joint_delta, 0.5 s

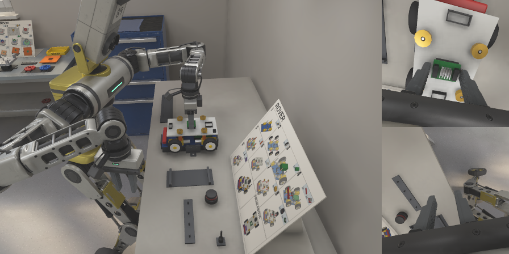R joints 144 81 -123 119 -74 104 119, 329 -360 184, 0 -1 -100, -99 -14 0, 32. L joints 93 30 -84 112 95 -96 101, 376 72 113, 0 0 -100, -32 95 0, 52. Torso joints 370. Base. Camera 665 -789 753, -26 76 -59, 95 30 -3

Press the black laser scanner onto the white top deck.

R452524481529450451500500 L534511531497543462493500 B500500500
